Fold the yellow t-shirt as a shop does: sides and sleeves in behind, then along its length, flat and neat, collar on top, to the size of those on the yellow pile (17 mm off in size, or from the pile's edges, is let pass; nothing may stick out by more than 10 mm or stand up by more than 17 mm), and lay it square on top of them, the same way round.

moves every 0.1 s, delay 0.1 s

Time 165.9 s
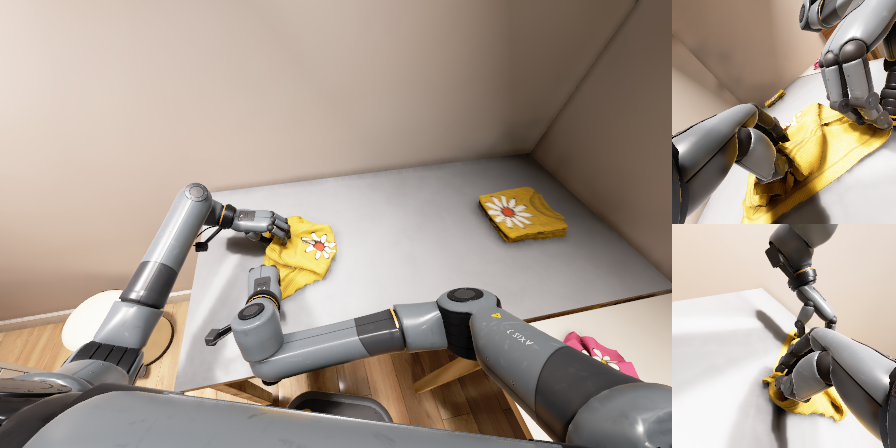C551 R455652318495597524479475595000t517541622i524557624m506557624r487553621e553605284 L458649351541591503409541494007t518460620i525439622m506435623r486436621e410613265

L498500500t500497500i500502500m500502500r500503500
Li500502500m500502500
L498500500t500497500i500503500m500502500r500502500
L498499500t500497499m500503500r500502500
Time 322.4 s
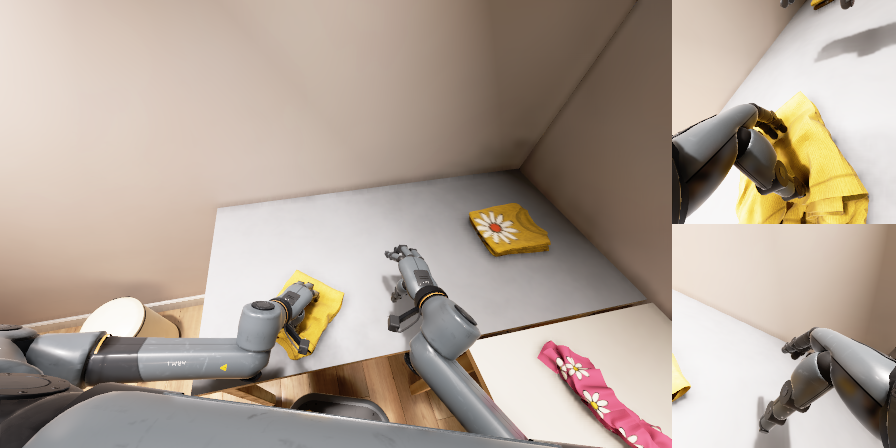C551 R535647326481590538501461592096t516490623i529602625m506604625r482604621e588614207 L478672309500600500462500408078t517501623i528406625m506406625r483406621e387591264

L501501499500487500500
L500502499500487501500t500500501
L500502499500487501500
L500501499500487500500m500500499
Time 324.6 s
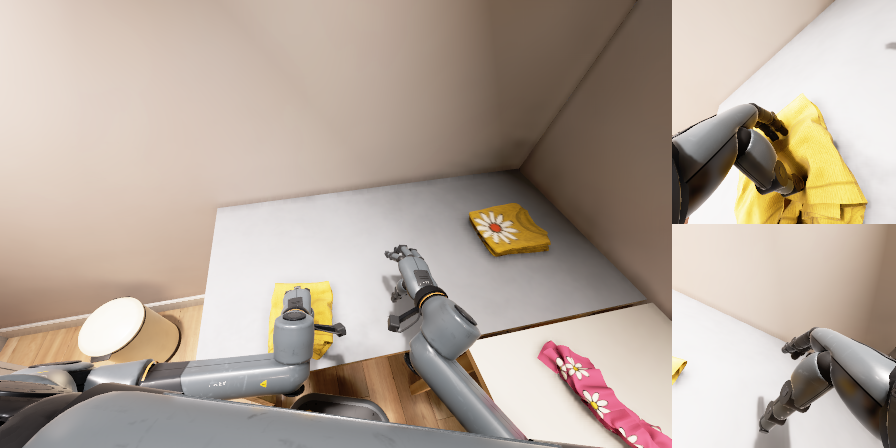C551 R535647326481590538501461592096t516490623i529602625m506604625r482604621e588614207 L479672309500600500521500402066t516495624i527412625m506412624r484416621e399608257

L500501500499495500500t501503500i500497500m500497500r499493500
L500501500500495500500t501508499i501492499m500493500r499490500
L500501500500495500500
L499500500500495500500t501507499i501492499m500494500r499492499
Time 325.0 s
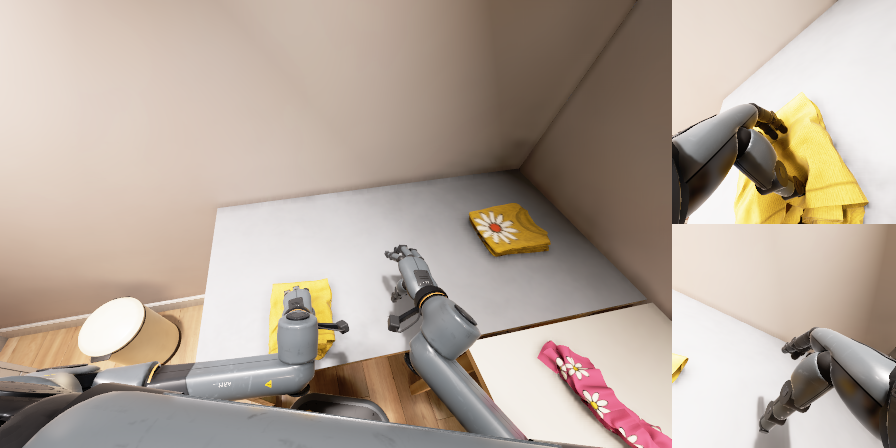C551 R535647326481590538501461592096t516490623i529602625m506604625r482604621e588614207 L479672309500600500527500404078t517501623i528406625m506405624r483405621e401610256

L500500499500496500500t500505500m500496500e503501501
hold
L500501500499499500500i500499500r500500501
Lr500503501
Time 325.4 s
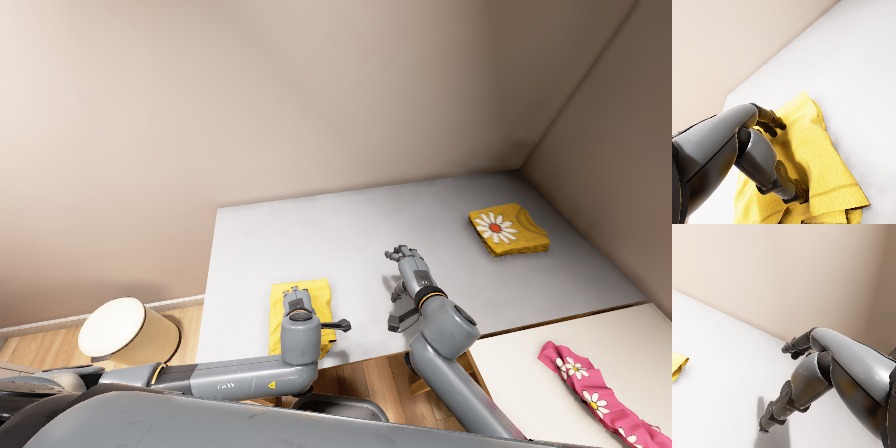C551 R535647326481590538501461592096t516490623i529602625m506604625r482604621e588614207 L479672308500600500531500405089t517506623i528400624m506400624r483399620e402611256

Lt500498501i500502501
Lt500493501i500505501m500502500r501507500
Lt500489501i499507501m500503500
Lt500486501i499509501m500504500
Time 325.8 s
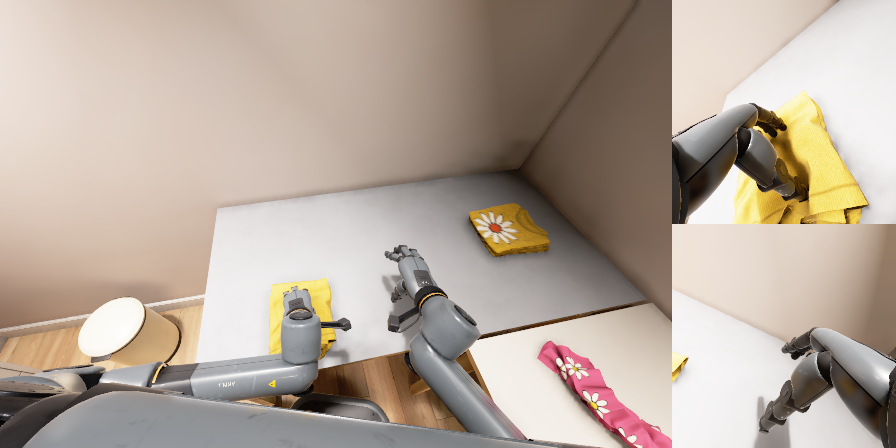C551 R535647326481590538501461592096t516490623i529602625m506604625r482604621e588614207 L479672308500600500532500405084t517503624i528403625m506401624r483404621e403611256

Lm500504501r500503500
Lt500495500r500504500
Lt500500499i500503500m500502500r500504500
Lt500502500i500502500r500504500
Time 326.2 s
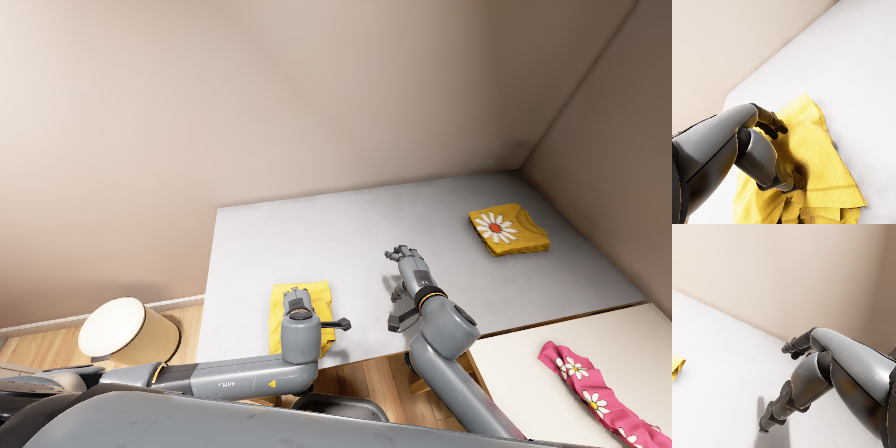C551 R535647326481590538501461592096t516490623i529602625m506604625r482604621e588614207 L479672309500600500532500405068t517492625i528408626m506406625r483409621e403611256

Lt500503500m500501500r500503500
Lm500501500r500503500
hold
Lt500501499
Li500501499
L500500500t500502499
L500498500t500501500r500501500
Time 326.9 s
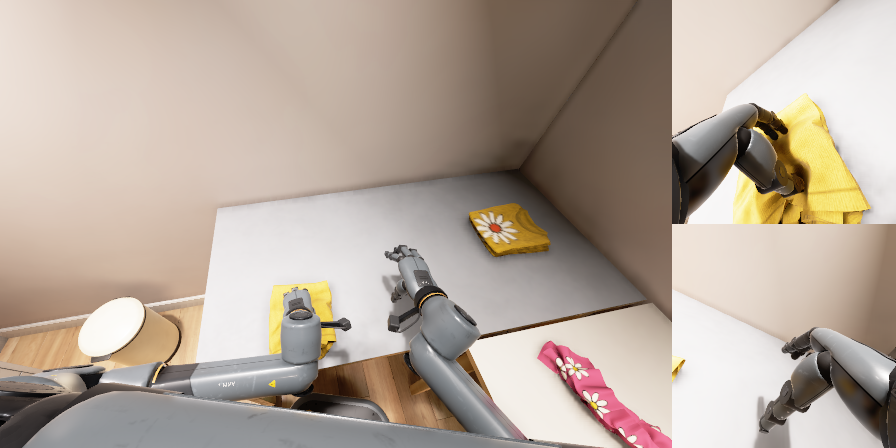C551 R535647326481590538501461592096t516490623i529602625m506604625r482604621e588614207 L479672308500600500532500405071t516496624i528409625m506407625r484413621e403611256

L500495500i500501500m500501500r500502500
L500491500501500500500t501501500i500500501m500500501r500499500
L500486500i500499500m500501500r500497500
L501482501502501501500t500508500i501493500m500494500r499489500
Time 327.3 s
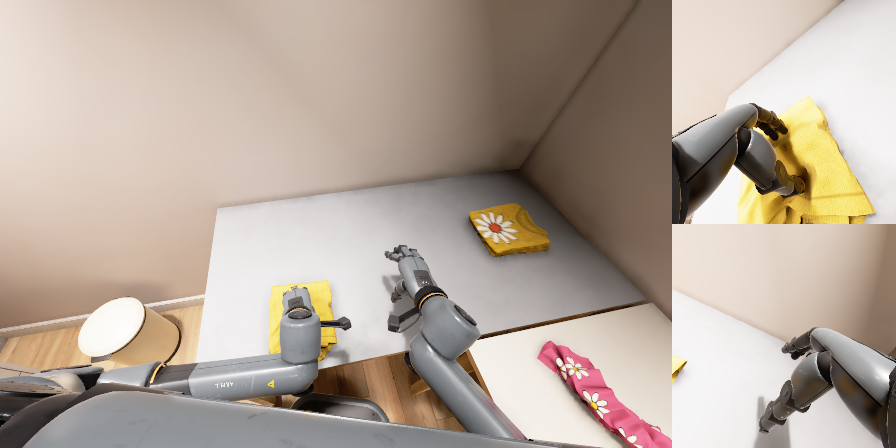C551 R535647326481590538501461592096t516490623i529602625m506604625r482604621e588614207 L479669308500600501532500405072t517497624i528409625m506408625r484413621e402611256

L501479501502502501500t500503500i500497500m500498500r499494500
L502480501503503501500t500507500i501493500m500494500r499491500
L502482501504503501500t500502500i500498500m500498500r500496500e497497506
L502485502504503501500t500505500i500496500m500496500r500495500
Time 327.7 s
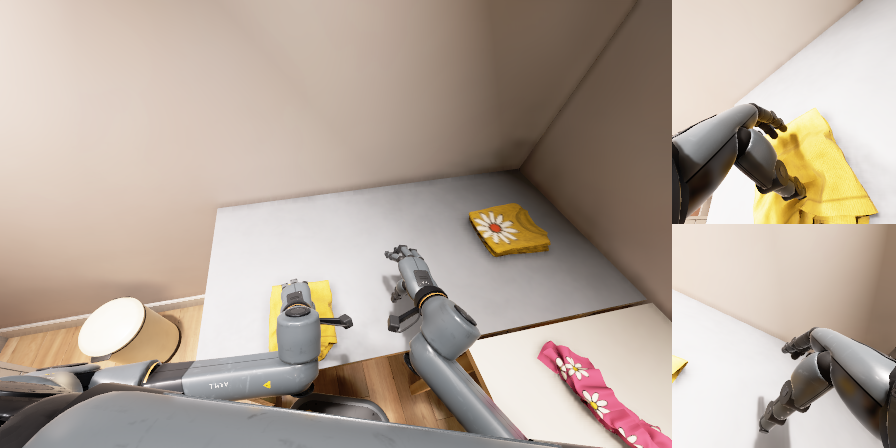C551 R535647326481590538501461592096t516490623i529602625m506604625r482604621e588614207 L480661309499600504529505404084t517503624i528403625m506403625r483403621e401610256

L502487504504504500500m500497500
L503489505504505499500i500497500m500497500r500497500
L503490506504505498500t500502500i500498500m500497500r500497500
L504490508505506498500
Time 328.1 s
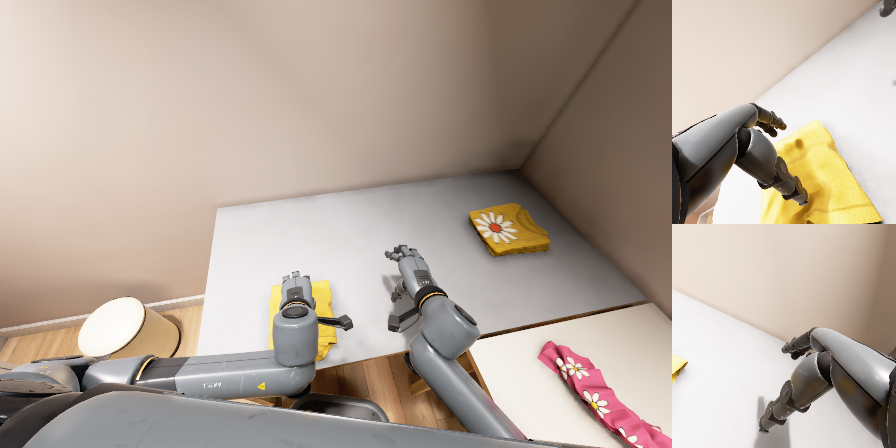C551 R535647326481590538501461592096t516490623i529602625m506604625r482604621e588614207 L481655311500599511523510403091t517507624i529399625m506400625r483399621e400608258

L505490511506507497500t500502500i500498500m500498500r500498500
L505491512506507496500
L505492513507508496500t500502500i500498500m500498500r500498500
L506492515507509495500
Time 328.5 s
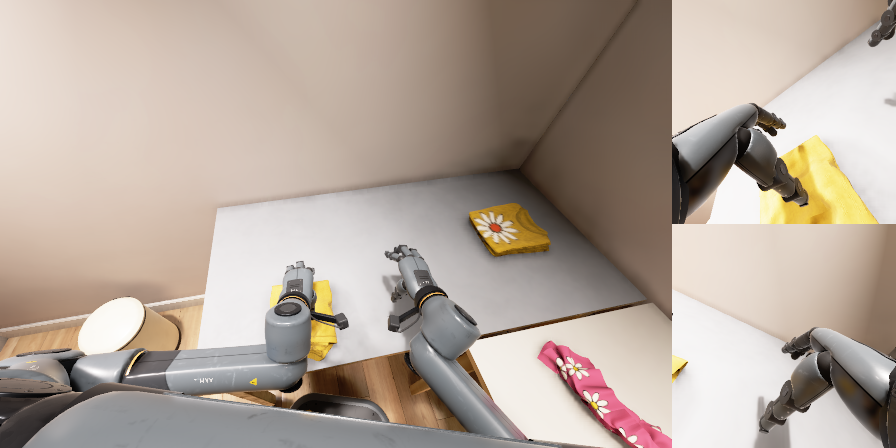C551 R535647326481590538501461592096t516490623i529602625m506604625r482604621e588614207 L483651316506598519514518403095t516509623i529397625m506397625r482397621e397605260

L506493516508509494500e489486507
L507495518508510494500t501501500i500498500m500498500r500498500
L508496519509511493500r500499500
L508497520509511493500t500502499i500498499m500497499r500498500
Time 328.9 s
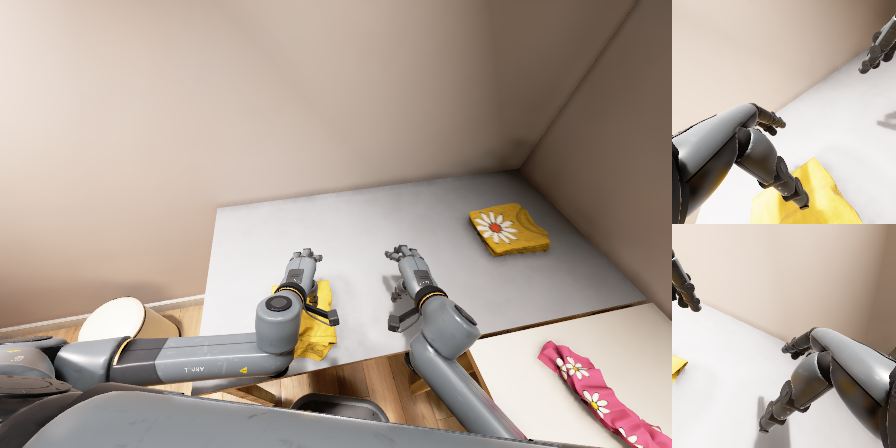C551 R535647326481590538501461592096t516490623i529602625m506604625r482604621e588614207 L487648324517594529501529404096t517511623i529395624m506395625r482395621e393599263

L507498519509511493500t500502499
L505499513506508495500
hold
hold
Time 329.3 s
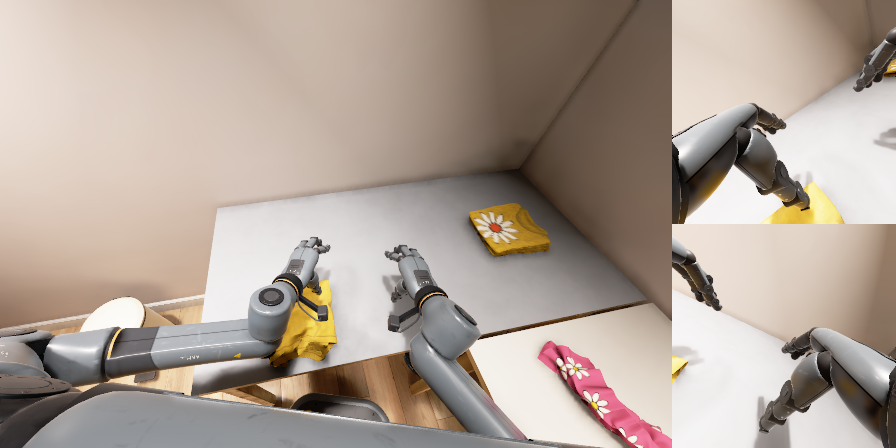C551 R535647326481590538501461592096t516490623i529602625m506604625r482604621e588614207 L490647330528589535491539408096t517512622i529398625m506393624r482393621e390596264

hold
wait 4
L500500500
hold
B495500505
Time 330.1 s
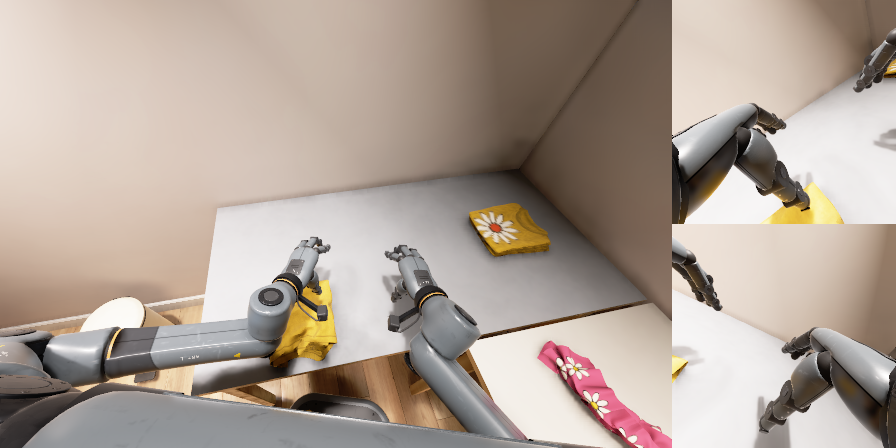C551 R535647326481590538501461592096t516490623i529602625m506604625r482604621e588614207 L490647330528589535491539408096t517513622i529398625m506393624r482393621e390596264

B484500516
B469499533
L498497495 B456498547
R497497495 B447497556
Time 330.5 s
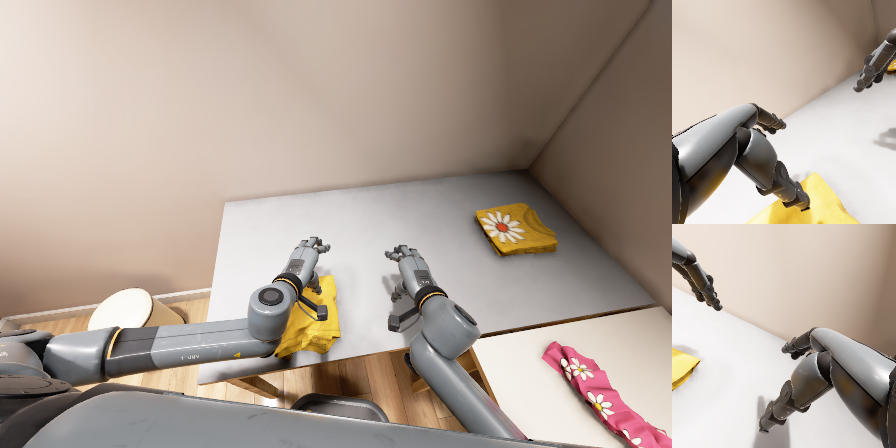C552 R535648325480590538501462592096t516490623i529602625m506604625r482604621e588614205 L489648329528590534491538408096t517513622i529398625m506393624r482393621e389596262

B443497558
L500500500 B444497557
B452498549
B462498538
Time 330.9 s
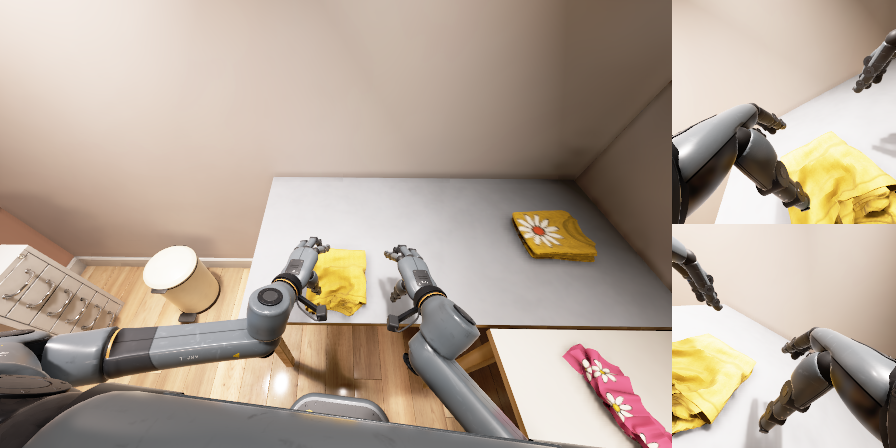C551 R535647327481590539501461592096t516490623i529602625m506604625r482604621e588614208 L490647330529589535491539408096t517513622i529398625m506393624r482393621e390596264

R502501502 L502501503 B476499522
B491500507
R502502503 L502502504
hold
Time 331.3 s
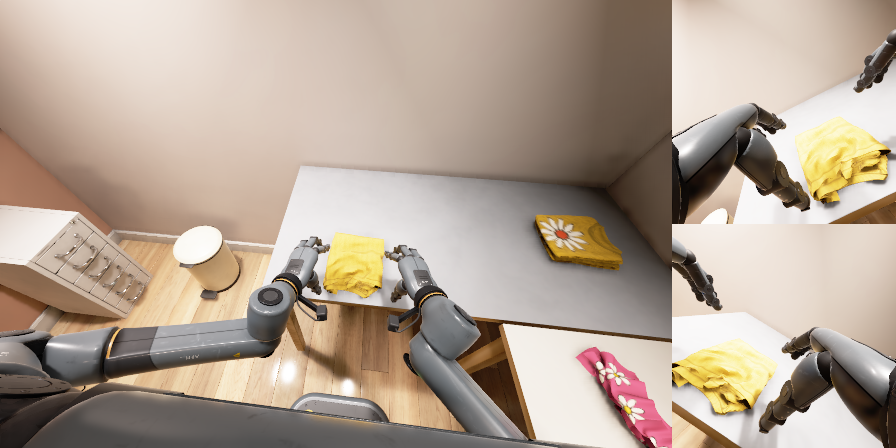C551 R535647327481590539501460592096t516490623i529602625m506604625r482604621e588614209 L490647331529589536491540409096t517513622i529398625m506393624r482393621e390596265

hold
hold
hold
hold
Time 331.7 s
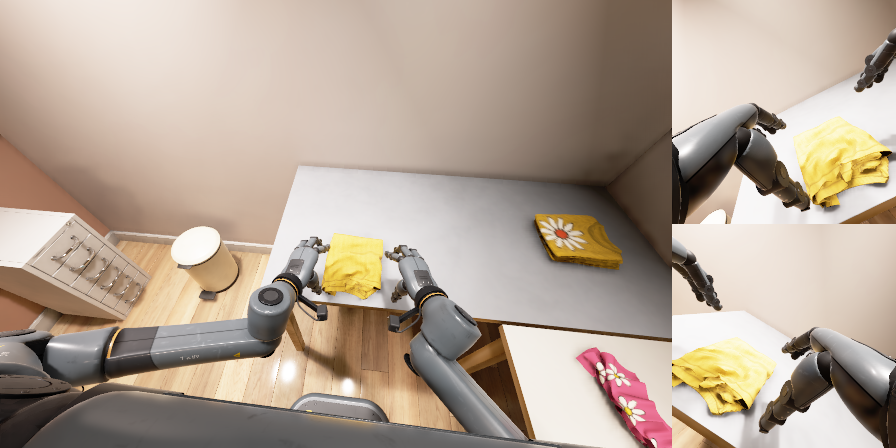C551 R535647326481590538501461592096t516490623i529602625m506604625r482604621e588614207 L490647330528589535491539408096t517513622i529398625m506393624r482393621e390596264

hold
hold
hold
hold
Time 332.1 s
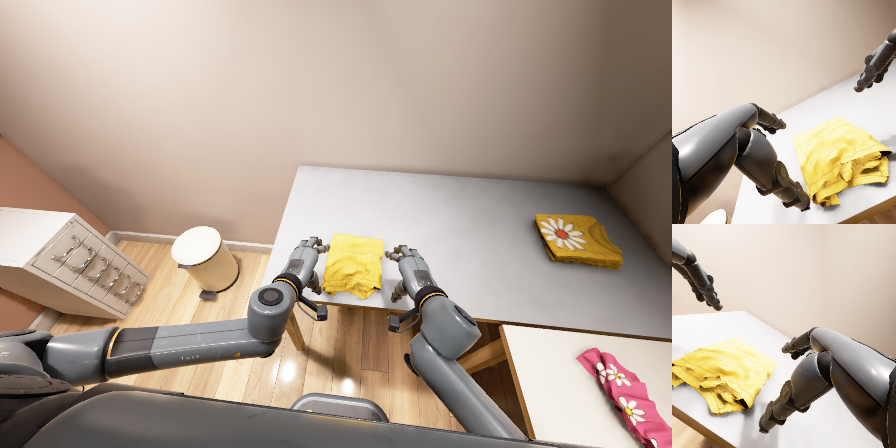C551 R535647326481590538501461592096t516490623i529602625m506604625r482604621e588614207 L489647330528589535491539408096t517513622i529398625m506393624r482393621e390596263

hold
hold
hold
hold
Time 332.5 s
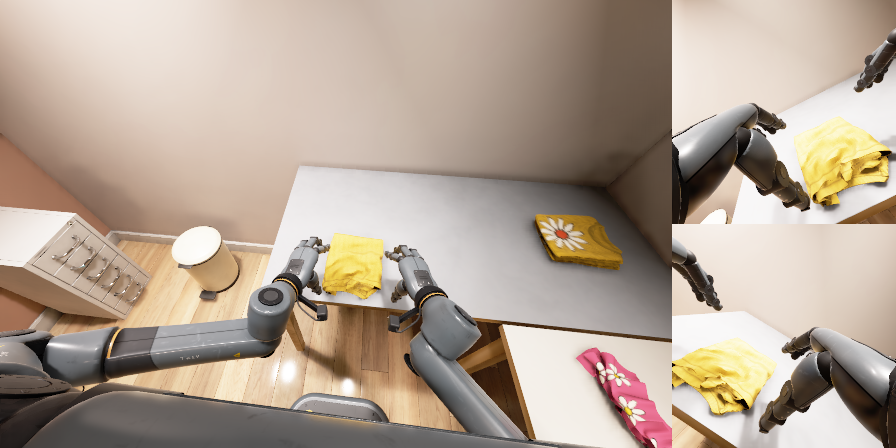C551 R535647326481590538501461592096t516490623i529602625m506604625r482604621e588614207 L490647330528589535491539408096t517513622i529398625m506393624r482393621e390596264

hold
hold
hold
hold
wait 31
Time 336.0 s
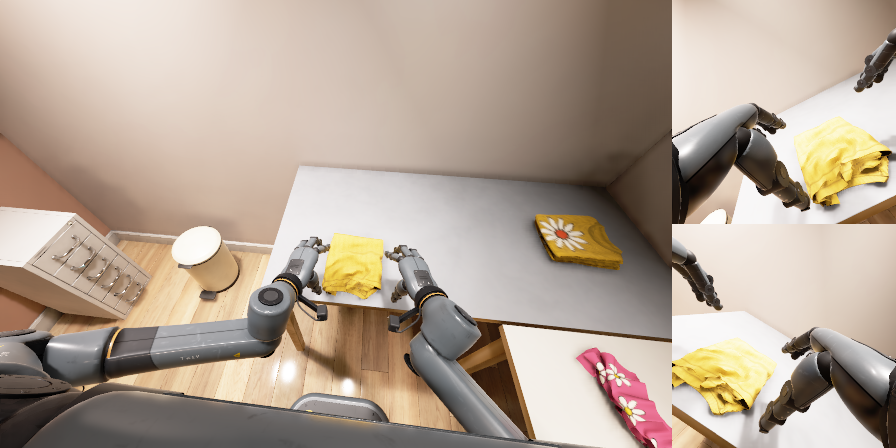C551 R535647326481590538501461592096t516490623i529602625m506604625r482604621e588614207 L490647330528589535491539408096t517513622i529397624m506393624r482393621e390596264

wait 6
Re516494509
Re532487519
Re538482525
Re536480527
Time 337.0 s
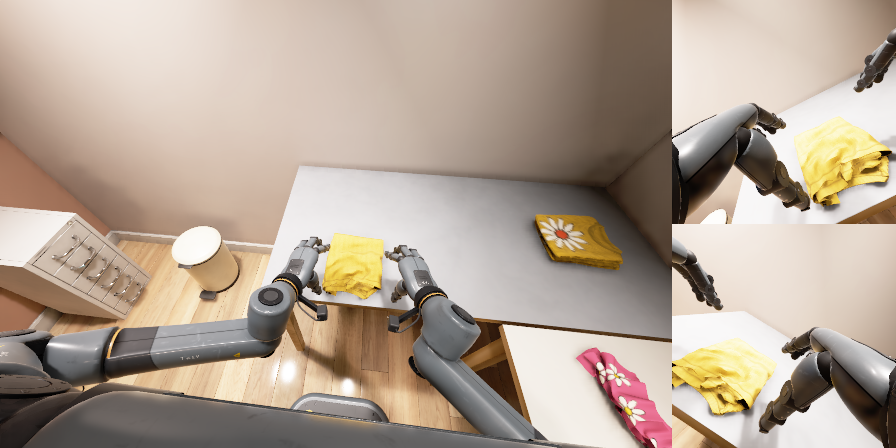C551 R535647326481590538501461592096t516490623i529602625m506604625r482604621e595612211 L490647330528589535491539408096t517513622i529396624m506393624r482393621e390596264

Re533479529
R500499500e530477530
Re527475532
Re523474532
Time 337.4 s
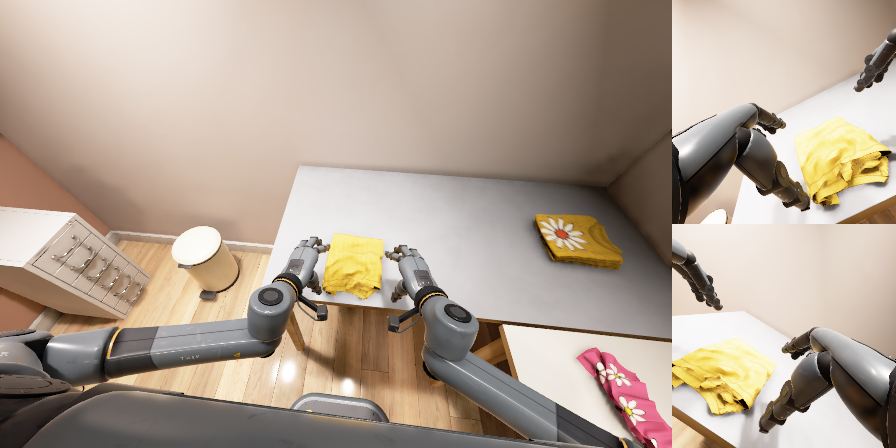C551 R535647326481590538501461592096t516490623i529602625m506604625r482604621e609603223 L490647330528589535491539408096t517513622i529396624m506393624r482393621e390596264

R500500501500500500500e516480525
Re508490513
R500500500
hold
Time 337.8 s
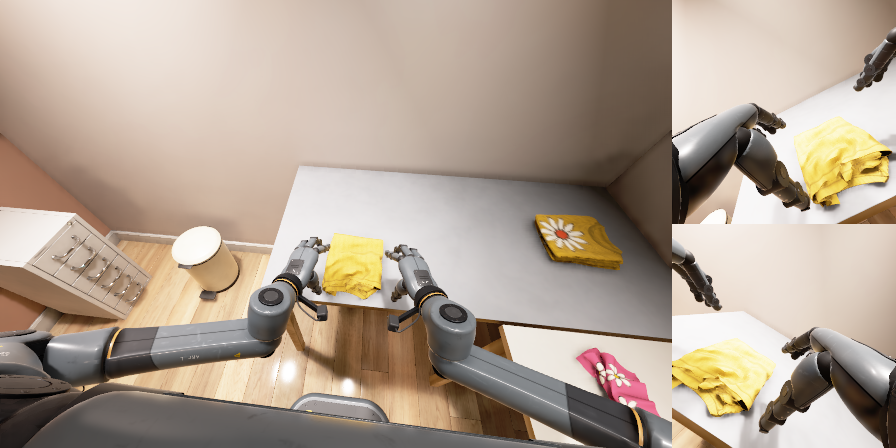C551 R535647326481590539501461592096t516490623i529602625m506604625r482604621e615595233 L489647330528589535491539408096t517513622i529396624m506393624r482393621e390596264

hold
hold
R500504500e500504499 L500504500e500504500
R500512500e500512499 L500511500e500512500
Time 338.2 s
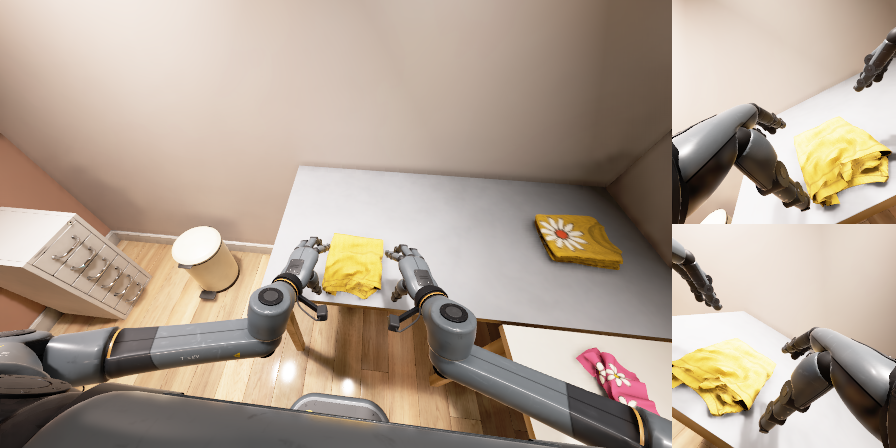C551 R535647326481590538501461592096t516490623i529602625m506604625r482604621e616595233 L490647330528589535491539408096t517513622i529396624m506393624r482393621e390596264

R500519500e500519499 L500519500e500519500
R500523500e499522499 L500524500e501522500
R500524500e499522499 L500524500e501522499
R500521500e500520500 L500521500e500521499
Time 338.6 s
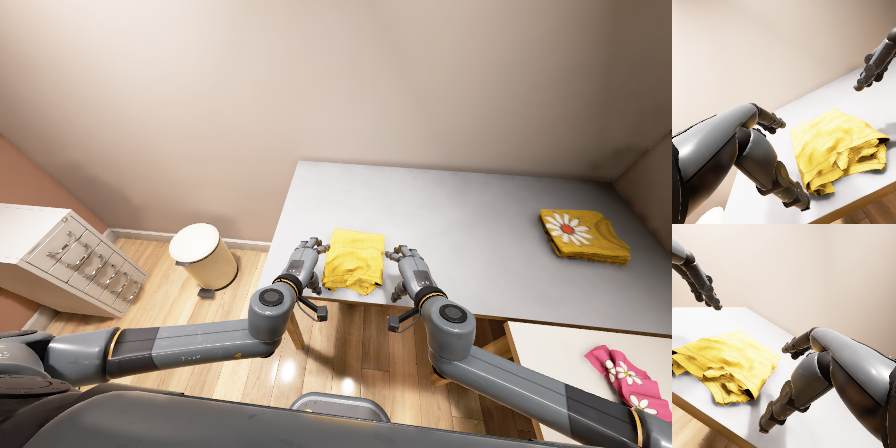C551 R535648326481590538501461592096t516490623i529602625m506604625r482604621e615594233 L490649330528589535491539408096t517513622i529396624m506393624r482393621e390595264

R500514499e502517501 L500514500e499517501
hold
hold
hold
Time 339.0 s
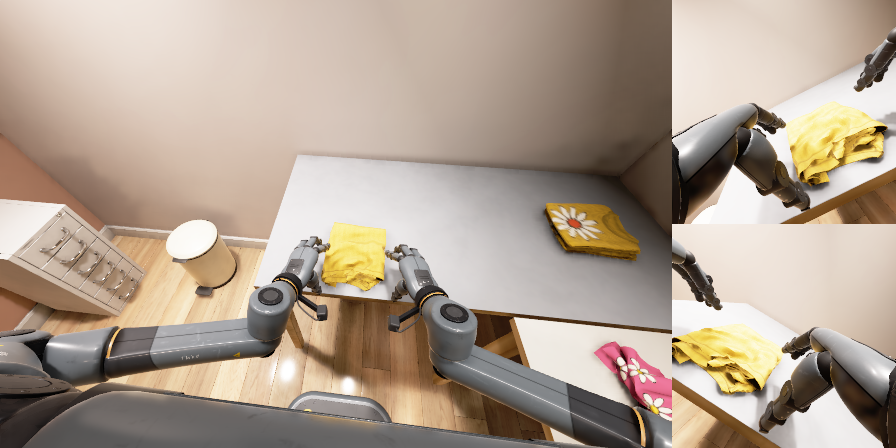C551 R535647326481590538501461592096t516490623i529602625m506604625r482604621e616595233 L490647330528589535491539408096t517513622i529396624m506393624r482393621e390596264

R500501500
hold
hold
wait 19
R492504497502502502500t501499500i500503499m500501500r500501500 L504504496502501499500
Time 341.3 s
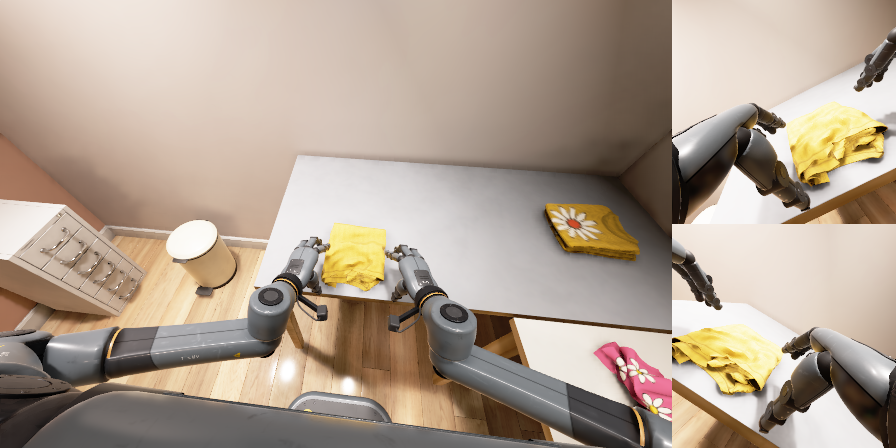C551 R535647326481590538501461592096t516490623i529602625m506604625r482604621e616595233 L490647330528589535491539408096t517513622i529395624m506393624r482393621e390596264

R485509494505503504500t501498500m500502500r500502500 L508509493504503497500
R483511492506504504500 L509511492505504497500
R484511493505504504500t500498499i500502499m500502500r500502500 L508512493505503497500
R485511494504503504500t500499500 L507511494504502497500
